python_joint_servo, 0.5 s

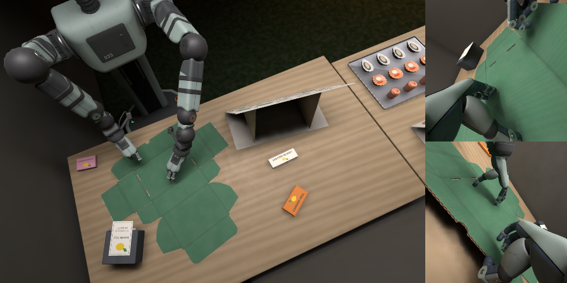R joints 130 -1 13 128 10 35 1, 452 -136 817, 2 0 -100, 99 14 2, 22, tips 15 16 90, 14 64 92, 5 37 62, -8 34 55. L joints 100 8 43 70 9 -15 -72, 586 -16 794, 2 -2 -100, -47 88 -3, 81, tips 13 7 103, 18 -88 105, 3 -90 106, -11 -90 102. Torso joints 681. Base. Camera 904 51 1732, -34 12 -93, 48 87 -6
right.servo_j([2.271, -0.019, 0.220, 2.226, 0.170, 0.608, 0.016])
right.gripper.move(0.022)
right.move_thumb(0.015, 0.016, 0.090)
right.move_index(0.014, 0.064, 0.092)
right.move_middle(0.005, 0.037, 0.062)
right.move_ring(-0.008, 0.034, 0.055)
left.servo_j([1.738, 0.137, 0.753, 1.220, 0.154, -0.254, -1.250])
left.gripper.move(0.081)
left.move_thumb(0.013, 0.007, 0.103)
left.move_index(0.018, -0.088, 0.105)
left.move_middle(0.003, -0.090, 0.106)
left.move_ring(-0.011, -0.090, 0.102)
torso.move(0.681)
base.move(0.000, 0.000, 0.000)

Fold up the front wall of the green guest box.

right.servo_j([2.210, -0.024, 0.210, 2.235, 0.165, 0.700, 0.017])
right.gripper.move(0.023)
right.move_thumb(0.015, 0.015, 0.090)
right.move_middle(0.005, 0.037, 0.063)
left.servo_j([1.727, 0.122, 0.744, 1.203, 0.169, -0.274, -1.249])
left.gripper.move(0.069)
left.move_thumb(0.014, 0.006, 0.103)
left.move_index(0.018, -0.090, 0.105)
left.move_middle(0.005, -0.081, 0.107)
